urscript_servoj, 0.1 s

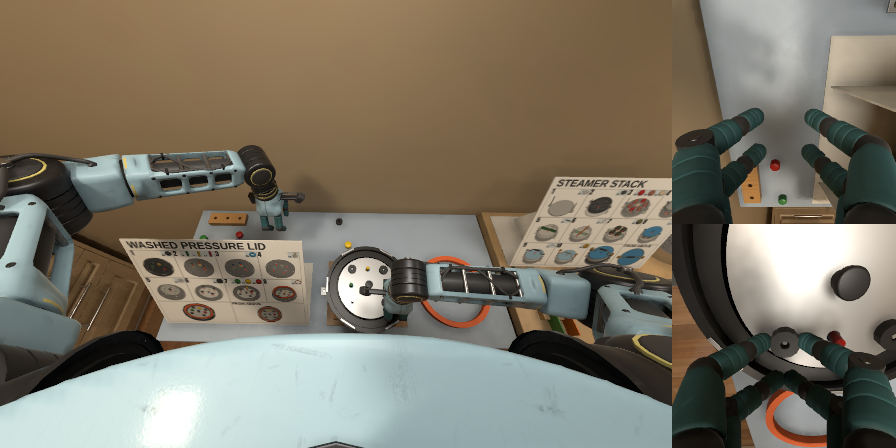R joints 35 51 -89 131 36 -86 88, 235 -155 90, 0 -8 -100, 100 -8 1, 20, tips 18 -18 130, 19 19 131, -19 6 127, -19 -7 127. L joints 81 42 -107 98 79 -69 58, 460 170 156, 0 0 -100, -100 3 0, 34, tips 18 25 131, 19 -25 131, -19 -25 131, -19 25 131. Torso joints 907. Base. Head 0 60. Camera 120 0 730, 49 0 -87, 0 -100 0
servoj([0.6136, 0.8899, -1.5580, 2.2793, 0.6200, -1.5091, 1.5407]) # right
rq_move(208) # right
set_thumb([0.018, -0.018, 0.130]) # right
set_index([0.019, 0.019, 0.131]) # right
set_middle([-0.019, 0.006, 0.127]) # right
set_ring([-0.019, -0.007, 0.127]) # right
servoj([1.4143, 0.7258, -1.8601, 1.7098, 1.3853, -1.2025, 1.0070]) # left
rq_move(177) # left
set_thumb([0.018, 0.025, 0.131]) # left
set_index([0.019, -0.025, 0.131]) # left
set_middle([-0.019, -0.025, 0.131]) # left
set_ring([-0.019, 0.025, 0.131]) # left
set_torso([0.907])
set_base([0.000, 0.000, 0.0000])
set_head([-0.0006, 1.0523])

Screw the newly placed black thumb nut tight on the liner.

servoj([0.4914, 0.8852, -1.4360, 2.2768, 0.6331, -1.5388, 2.1135]) # right
rq_move(245) # right
set_thumb([0.018, 0.005, 0.119]) # right
set_index([0.019, -0.016, 0.111]) # right
set_middle([-0.019, -0.016, 0.112]) # right
set_ring([-0.019, 0.015, 0.113]) # right
servoj([1.4138, 0.7252, -1.8604, 1.7097, 1.3844, -1.2022, 1.0079]) # left
rq_move(178) # left
set_thumb([0.018, 0.026, 0.131]) # left
set_middle([-0.019, -0.024, 0.131]) # left
set_base([0.000, 0.000, 0.0002])
